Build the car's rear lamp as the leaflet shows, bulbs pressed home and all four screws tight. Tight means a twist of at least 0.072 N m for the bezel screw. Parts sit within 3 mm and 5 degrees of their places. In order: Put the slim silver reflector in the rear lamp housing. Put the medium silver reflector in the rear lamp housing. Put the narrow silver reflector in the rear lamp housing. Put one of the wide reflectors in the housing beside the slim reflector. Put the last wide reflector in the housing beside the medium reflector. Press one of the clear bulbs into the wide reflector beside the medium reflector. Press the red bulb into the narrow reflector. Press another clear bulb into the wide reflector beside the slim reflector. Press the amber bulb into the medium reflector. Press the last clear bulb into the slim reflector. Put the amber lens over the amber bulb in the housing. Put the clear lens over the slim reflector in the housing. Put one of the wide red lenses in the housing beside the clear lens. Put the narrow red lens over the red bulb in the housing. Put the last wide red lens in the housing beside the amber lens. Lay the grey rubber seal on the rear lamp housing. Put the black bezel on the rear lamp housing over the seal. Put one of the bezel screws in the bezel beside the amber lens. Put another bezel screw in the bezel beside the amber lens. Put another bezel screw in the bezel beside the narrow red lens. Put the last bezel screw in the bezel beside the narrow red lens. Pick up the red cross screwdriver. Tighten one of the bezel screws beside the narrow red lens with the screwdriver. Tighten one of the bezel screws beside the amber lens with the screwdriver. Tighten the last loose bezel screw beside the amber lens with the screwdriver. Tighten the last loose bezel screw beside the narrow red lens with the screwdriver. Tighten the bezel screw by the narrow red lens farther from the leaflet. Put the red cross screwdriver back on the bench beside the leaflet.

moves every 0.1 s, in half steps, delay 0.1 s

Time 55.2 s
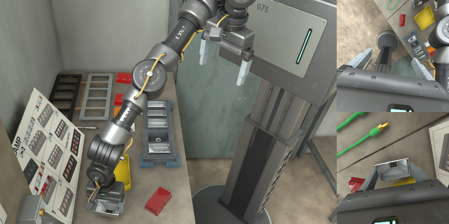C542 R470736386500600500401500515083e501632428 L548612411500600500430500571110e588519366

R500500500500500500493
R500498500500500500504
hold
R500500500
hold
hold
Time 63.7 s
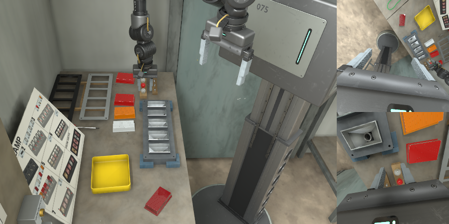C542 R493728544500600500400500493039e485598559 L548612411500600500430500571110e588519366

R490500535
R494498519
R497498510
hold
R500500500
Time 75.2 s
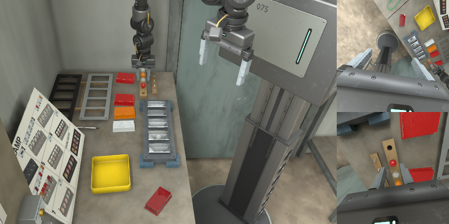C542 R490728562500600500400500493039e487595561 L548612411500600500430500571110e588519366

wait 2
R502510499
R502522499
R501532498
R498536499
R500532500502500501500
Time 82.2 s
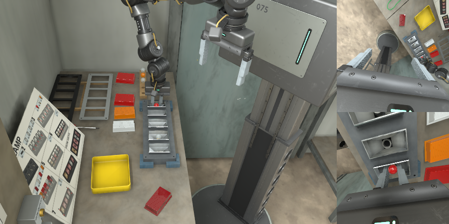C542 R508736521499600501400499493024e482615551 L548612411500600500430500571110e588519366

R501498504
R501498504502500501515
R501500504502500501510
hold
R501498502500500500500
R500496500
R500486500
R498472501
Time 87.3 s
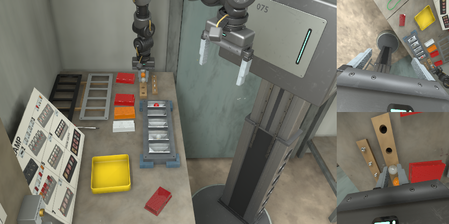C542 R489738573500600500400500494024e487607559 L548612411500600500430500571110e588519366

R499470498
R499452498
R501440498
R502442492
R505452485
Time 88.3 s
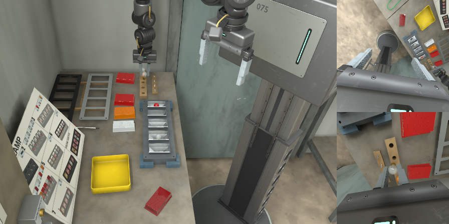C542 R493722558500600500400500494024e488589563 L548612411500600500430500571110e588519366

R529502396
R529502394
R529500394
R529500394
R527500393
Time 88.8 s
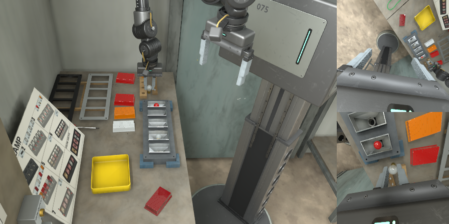C542 R499722533500600500400500494024e486594560 L548612411500600500430500571110e588519366

R527502395501498498500e476556462
R526502397e472562448
R524500399500500500500
R523500407
R521498414
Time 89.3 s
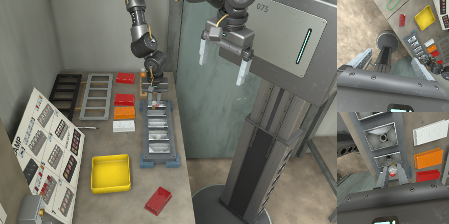C542 R506722505500600500400500494024e480609550 L548612411500600500430500571110e588519366

R519500428
R516510444
R512522458
R509528478
R504530493
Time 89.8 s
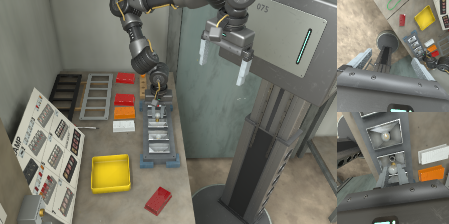C542 R510725489500600500400500494024e475623535 L548612411500600500430500571110e588519366

R502524499
R500512500
R500504500
hold
hold
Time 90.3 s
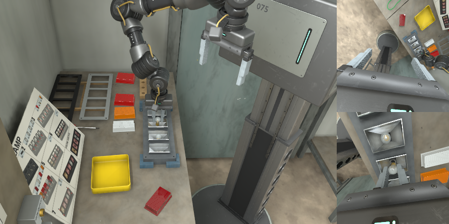C542 R510729489500600500400500494024e476626533 L548612411500600500430500571110e588519366

hold
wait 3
R501508498501500496492
R501516498500500494500
R500518500500500494500
R501514502
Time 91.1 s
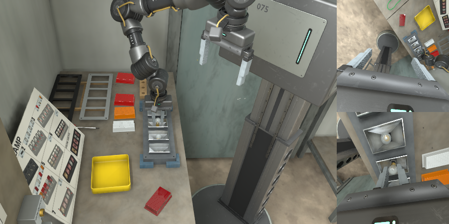C542 R510731489503600500400503494024e476627533 L548612411500600500430500571110e588519366

R502510501
R502510501
R500510500
R499514502
R499514502
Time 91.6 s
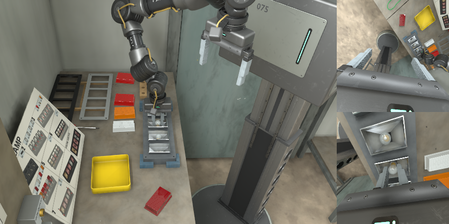C542 R510734489504600500400504494024e477628533 L548612411500600500430500571110e588519366

R499512502
hold
R501504502
hold
hold
R501502502
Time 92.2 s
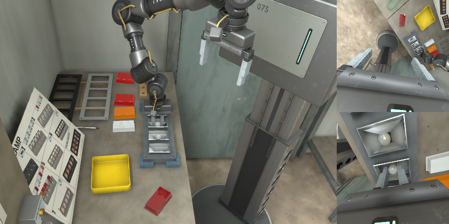C542 R510736489504600500400504494024e477629532 L548613411500600500430500571110e588519366

R501500502
hold
R499498502
hold
hold
hold
hold
hold
R499496502
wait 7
R499498502500500500514
R499498502500500500510
hold
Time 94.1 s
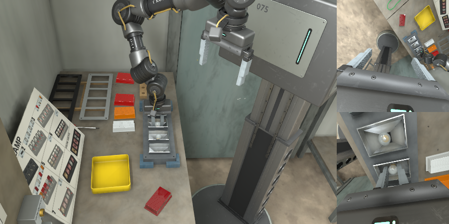C542 R510736489504600500400504494024e477629532 L548612411500600500430500571110e588519366

hold
hold
hold
R501498498
R501486498e493492494
R500472500
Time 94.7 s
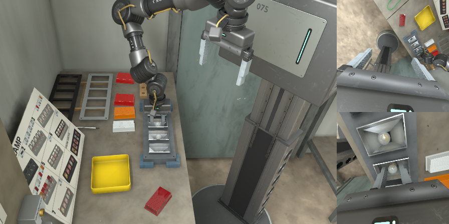C542 R510736489504600500400504494034e477629533 L548613411500600500430500571110e588519366

R498462508
R497460516
R493470529
R490484547
R487494565502500501500
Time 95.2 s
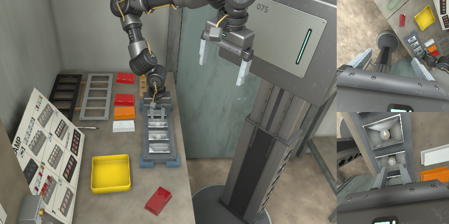C542 R509727492504600500400504494034e476622537 L548612411500600500430500571110e588519366

R483498580501500502504
R479502592
R478502604
R479500606
R478500610499500502500
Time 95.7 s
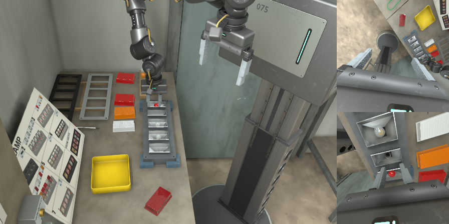C542 R504727514503600501400503494038e481609552 L548612411500600500430500571110e588519366

R475500605
R473502607499500502500
R473502605
R475502605499500502500
R478502604
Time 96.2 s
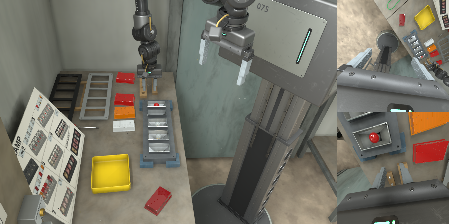C542 R498727543502600500400502494038e486597560 L548612411500600500430500571110e588519366

R476502603
R476500601499500502500
R478500602499500502504
R480498588
R482498574
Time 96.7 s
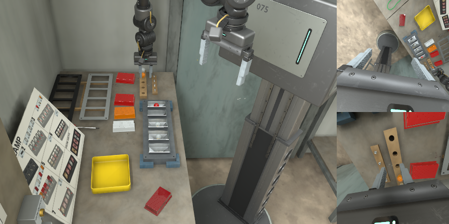C542 R492728571501600500400501494038e488596562 L548612411500600500430500571110e588519366

R487498552501500502497
R492500535
R494500521
R499500512
R500498506
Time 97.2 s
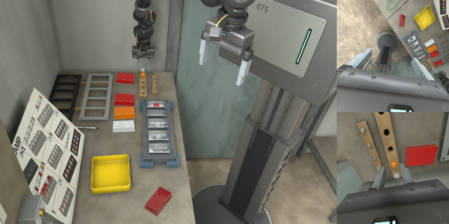C542 R489728584500600500400500493039e488599562 L548612411500600500430500571110e588519366

hold
hold
hold
hold
R498510499
R498522499
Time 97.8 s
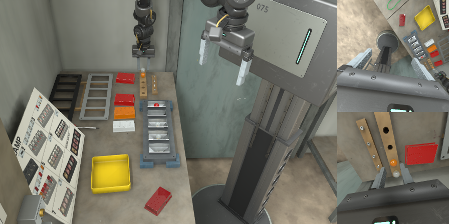C542 R489728585500600500400500493039e488599562 L548612411500600500430500571110e588519366

R497534497
R497540497
R499536498e498542487
R501526498e497534489
R497516497e500518494
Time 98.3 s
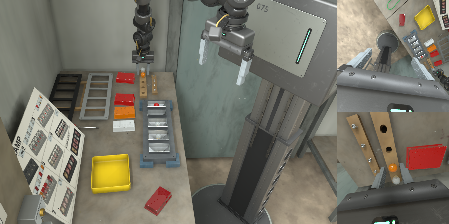C542 R488737585500600500400500493039e489608560 L548613411500600500430500571110e588519366

R502508501
hold
R500500500
R500500500500500500479
hold
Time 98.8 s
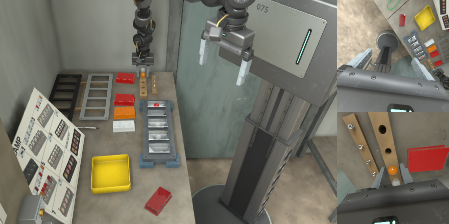C542 R488738585500600500400500493039e489611559 L548612411500600500430500571110e588519366

hold
hold
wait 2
R499486502
R499470502
R498450499
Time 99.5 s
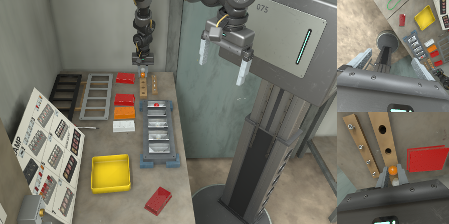C542 R488738585500600500400500493024e488610560 L548612411500600500430500571110e588519366

R501438496
R502438492
R505450485
R505468468
R510484453
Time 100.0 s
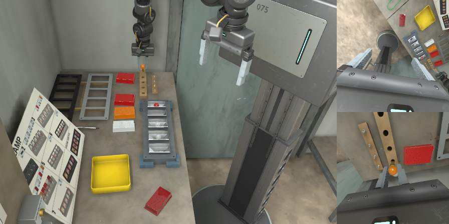C542 R488723583500600500400500493024e488594563 L548612411500600500430500571110e588519366

R514496433
R517500420
R522502404
R522502396
R522500392
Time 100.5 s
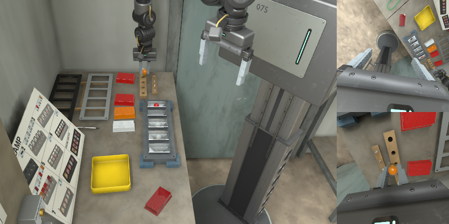C542 R492722565500600500400500493024e488589563 L548612411500600500430500571110e588519366

R522498392
R522498392
R521498394
R521500394
R521502394
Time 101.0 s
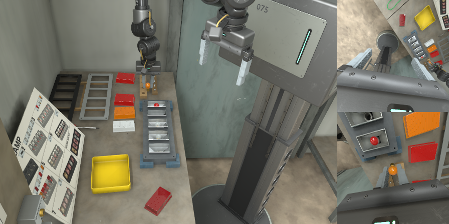C542 R498721533500600500400500493024e485596560 L548612411500600500430500571110e588519366

R521502394
R519500393
R520500391e469566441
R520502391
R520500391
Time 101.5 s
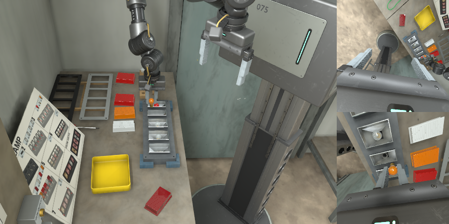C542 R502722507500600500400500494024e480609551 L548612411500600500430500571110e588519366

R522500392
R522502392
R521502394
R520500397
R519500399e487538375
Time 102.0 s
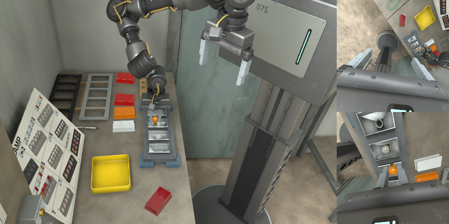C542 R507722478500600500400500493024e472627525 L548612411500600500430500571110e588519366

R518500411
R516500425e495514403
R515510442e498506422
R511522455e504510445
R506530473
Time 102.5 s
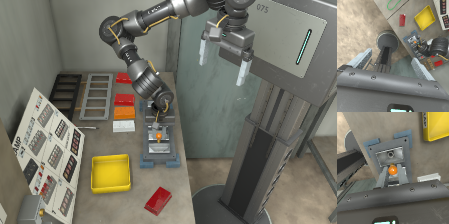C542 R511723456500600500400500494024e470634497 L548612411500600500430500571110e588519366

R505530489
R503522497
R501514498
hold
hold
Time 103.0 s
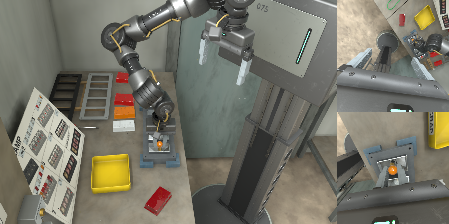C542 R512729452500600500400500493024e472637493 L548612411500600500430500571110e588519366

hold
hold
hold
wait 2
R499506502503500503500
R499512504504500507492
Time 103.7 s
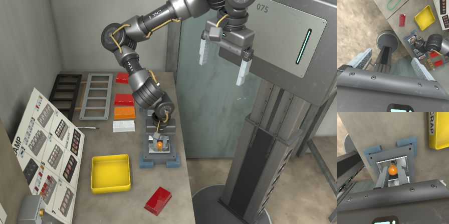C542 R512730452500600500400500493024e472637494 L548612411500600500430500571110e588519366

R501514502504500507500
R499514502504500507500
R499512502
R499510502
R502508501
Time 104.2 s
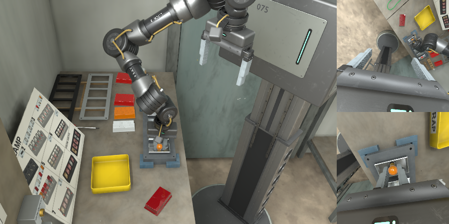C542 R512733453495600504400495493023e474640490 L548612411500600500430500571110e588519366

R500508500
R500510500
R499514502
R501514502
R501512502
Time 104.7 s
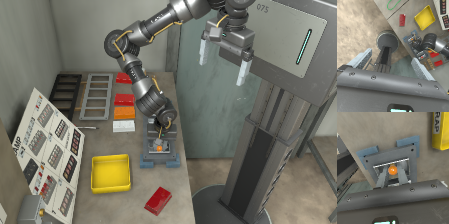C542 R512736452495600503400495493023e475641490 L548612411500600500430500571110e588519366

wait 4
R501500504
R501498504
hold
hold
hold
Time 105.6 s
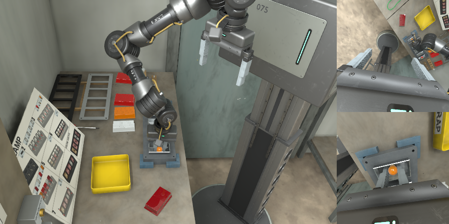C542 R512737452494600503400495494023e475642490 L548613411500600500430500571110e588519366

hold
hold
hold
R501496504
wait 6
R501500504
R501502504502500499515
R501500504502500499510
hold
R501500502500500500500
R500498500
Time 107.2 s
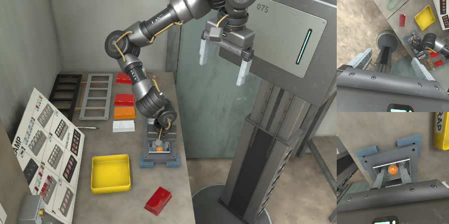C542 R512737453495600504400495494033e475642490 L548612411500600500430500571110e588519366

R501486498
R501470498
R499460504e483476493
R497456512500502500500e479466492
R493466529500504500500e477464508
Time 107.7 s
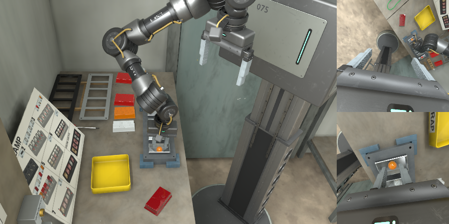C542 R512730453495600504400495494033e474639490 L548613411500600500430500571110e588519366

R490482547500508500500e482472534
R487494565500510500500
R483500578498512499500
R482502595499514498500
R482500603498516499504
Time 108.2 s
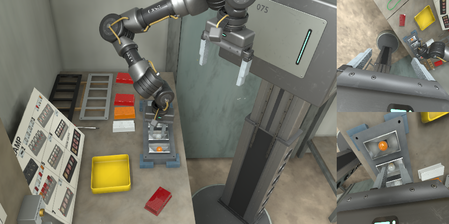C542 R509727469495600503400495503033e470632502 L548612411500600500430500571110e588519366

R483500606498516499500
R483502608498516499500
R483500606498516499497
R485498608498518499500
R483500606498518499500
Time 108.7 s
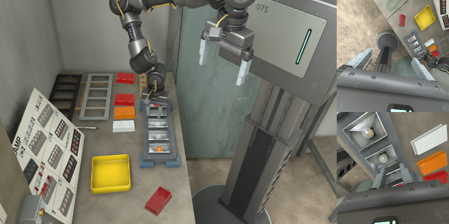C542 R505727498496600503402496518037e475621536 L548612411500600500430500571110e588519366

R479502606498516499500
R481502607498516499500
R484500604498516499500
R483500606498516499500
R480500609498518499500
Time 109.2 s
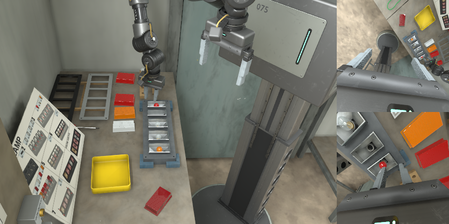C542 R500728527497600502406497533035e483605555 L548612411500600500430500571110e588519366

R478498608498518499505
R478498608499516498503
R478500608499516498500
R479502606498518499500
R480500604500518500500
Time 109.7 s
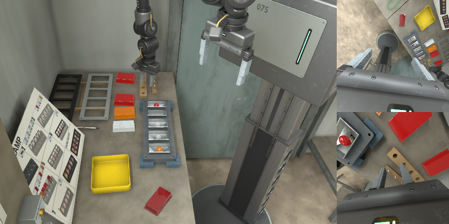C542 R495728556499600501412499548038e487596561 L548612411500600500430500571110e588519366

R481500601500516500500
R482500603500516500500
R484502604498516499500
R483502593498514499504
R486502577500512500500
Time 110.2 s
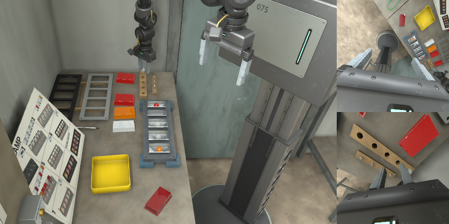C542 R490728584500600500420500560038e488598562 L548612411500600500430500571110e588519366

R489500557502510501500
R494498540500508500500
R497496524
R498498514
R498500508
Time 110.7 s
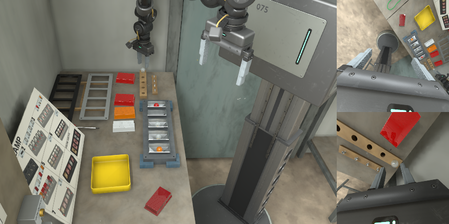C542 R488728596500600499425501566042e490604562 L548612411500600500430500571110e588519366

R499500502502500501503
hold
R500500500500500500495
hold
hold
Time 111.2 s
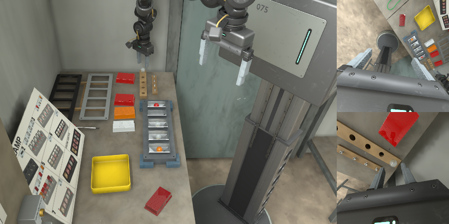C542 R488728596500600500424500566045e490605562 L548612411500600500430500571110e588519366

hold
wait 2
R498508499
R498520499500502500500
R498532501
R497536503
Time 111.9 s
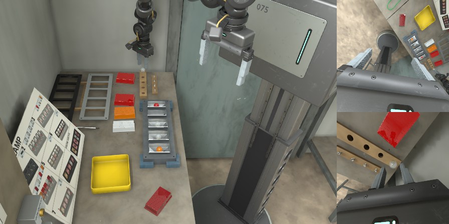C542 R488731596501600500425500566039e490607562 L548612411500600500430500571110e588519366

R499532504
R499522502
R500514500
R501508498
R501502498499500502500
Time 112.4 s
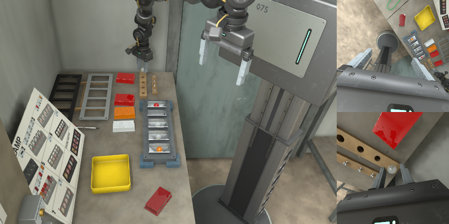C542 R487738597501600500425501566039e492616561 L548612411500600500430500571110e588519366

R500500500
hold
R500500500500500500478
hold
hold
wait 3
